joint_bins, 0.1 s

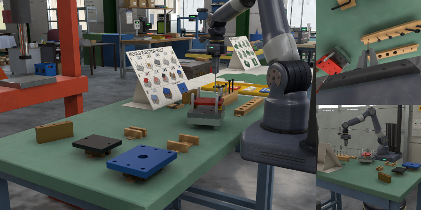R joints 37 30 80 0 70 -37, 431 -276 1033, 0 0 -100, 1 -100 0, 10. Torso joints 513. Base. Camera -176 1190 1252, 52 -82 -23, -85 -53 -1

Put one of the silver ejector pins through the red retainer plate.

128 128 128 128 129 128 1 128 128 128 128
